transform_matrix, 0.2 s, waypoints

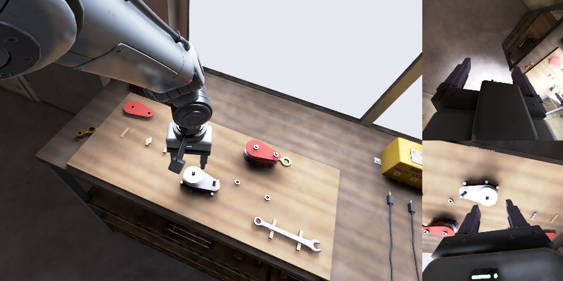R 214 -638 109, 0 -1 -100, 9 100 -1, 57. L 527 -7 349, 0 0 -100, 0 -100 0, 94. Camera -86 -631 632, 57 -10 -82, -5 -99 9
right matrix: -0.996 0.095 0.003 0.214 0.095 0.995 -0.007 -0.638 -0.004 -0.007 -1.000 0.109; gripper: 0.057
left matrix: 1.000 0.000 0.000 0.527 0.000 -1.000 0.000 -0.007 0.000 0.000 -1.000 0.349; gripper: 0.094

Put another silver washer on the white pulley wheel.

right matrix: -0.992 0.129 0.003 0.238 0.129 0.992 -0.007 -0.613 -0.004 -0.007 -1.000 0.111; gripper: 0.049
